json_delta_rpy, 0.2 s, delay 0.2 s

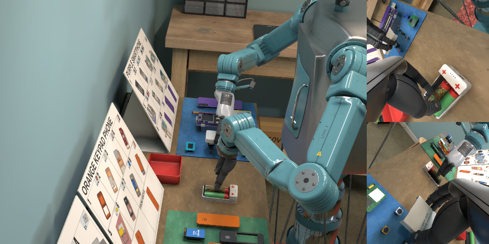R 331 -80 70, 14 -1 -99, 5 100 0, 53, tips 15 12 124, 21 81 125, 4 81 125. L 343 150 42, 27 21 -94, 8 97 24, 10, tips 15 -29 125, 15 -65 125, 6 -43 74. Base. Camera 478 1565 961, -2 -89 -46, -100 -2 6

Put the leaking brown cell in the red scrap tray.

{"right": {"grip": 0.40}, "left": {"position": {"x": -0.3, "y": -0.1, "z": 0.3}}}
